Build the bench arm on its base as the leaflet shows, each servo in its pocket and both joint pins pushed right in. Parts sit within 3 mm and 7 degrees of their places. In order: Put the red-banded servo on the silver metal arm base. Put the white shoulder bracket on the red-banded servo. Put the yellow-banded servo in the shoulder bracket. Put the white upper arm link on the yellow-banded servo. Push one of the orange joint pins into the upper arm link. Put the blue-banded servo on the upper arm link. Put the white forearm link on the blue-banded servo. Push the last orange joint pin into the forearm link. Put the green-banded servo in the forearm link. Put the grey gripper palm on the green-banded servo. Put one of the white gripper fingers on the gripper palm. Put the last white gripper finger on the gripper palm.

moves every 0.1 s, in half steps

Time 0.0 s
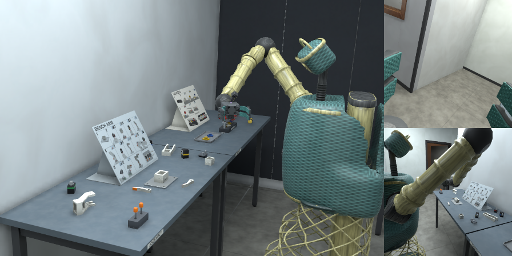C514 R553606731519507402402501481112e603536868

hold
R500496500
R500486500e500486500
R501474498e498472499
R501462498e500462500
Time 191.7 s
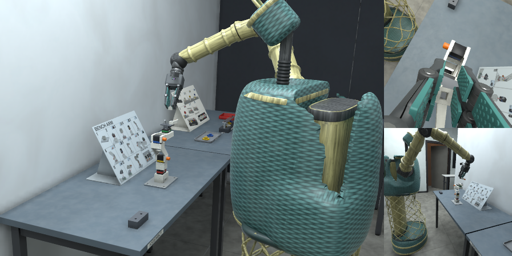C514 R473599747485583446403499526019e586500740

R448546500499530502500e471514507
R470544500e482516512
R489534500502506501500e490512509
R498518499e496506505
Re499502502
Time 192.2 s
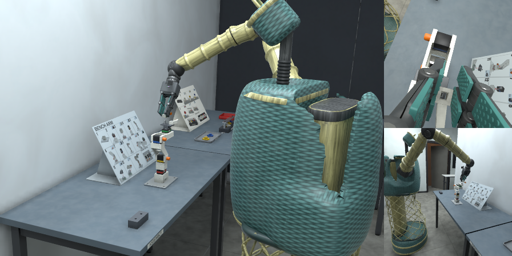C514 R467607747479583448407499536019e580503742

hold
hold
R501506498
R501512498
R502516496500502500500
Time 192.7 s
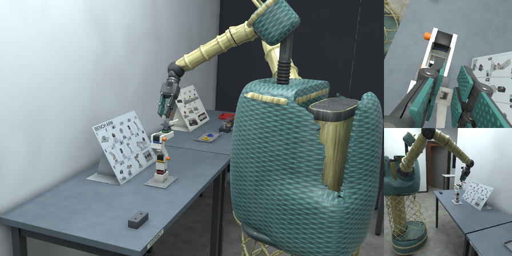C514 R467609747479583448407499536019e580504742

R502516496
R501514498
R500514500
R500512500
R500508500
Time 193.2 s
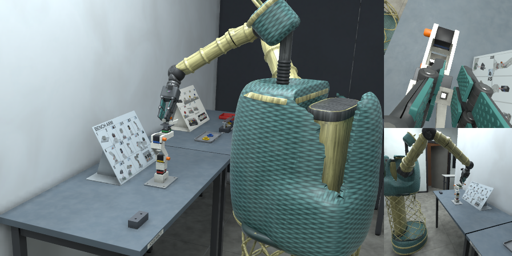C514 R467613747478583449407499537019e579505743

hold
R501500498
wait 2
R499504497
R499508497
R499510497
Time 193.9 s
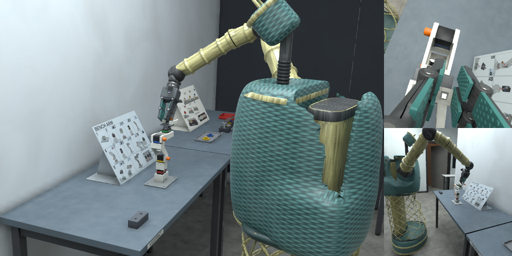C514 R467614746478583449407499537019e579505743

R501508498
hold
hold
hold
R499500497500500500510
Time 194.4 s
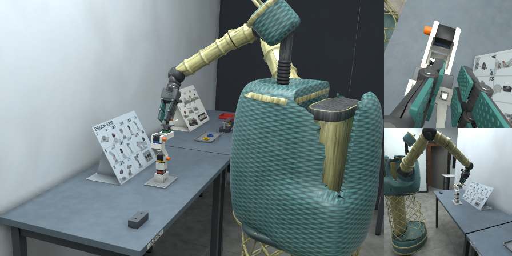C514 R467615746478583449407499537019e579506744

R499498497500500500505
hold
R500498500
hold
hold
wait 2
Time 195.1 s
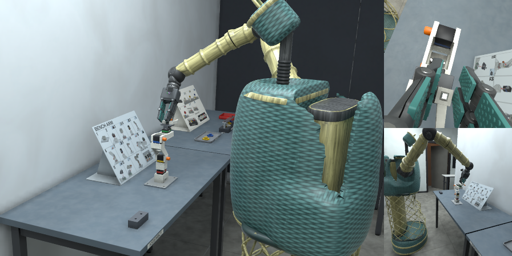C514 R467615746478583449407499537024e579506744

R501490503
R502478505
R508460508
R515444506500500500530
R532434492
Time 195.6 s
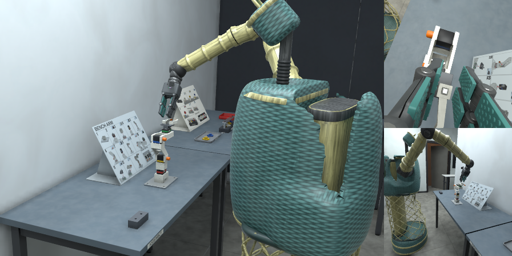C514 R469607748478583449407498537024e582502741

R548436472500500500540
R557438461500500500534e572464474
R558442459e572466474
R552448463e562470472
R544458468e551476476
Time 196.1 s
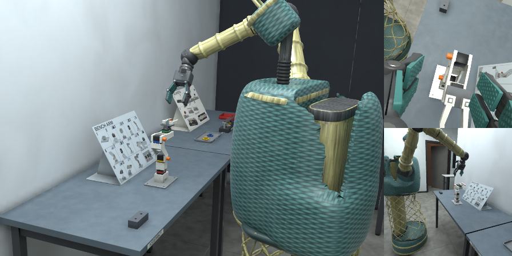C514 R483591739477583449407498537070e601493734

R529470477e536484482
R517482485e520490489
R507494494e507496494
R501498498e501500498
hold
